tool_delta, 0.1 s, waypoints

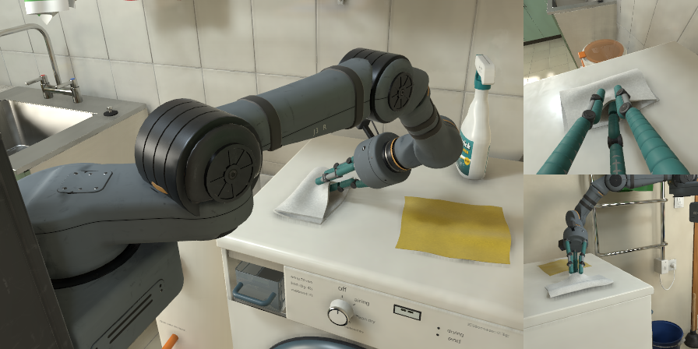R 113 530 954, -56 56 62, 33 -53 78, 23. Camera 1443, -3 47 88, 100 6 0

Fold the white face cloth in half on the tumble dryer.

R501505487500500500536
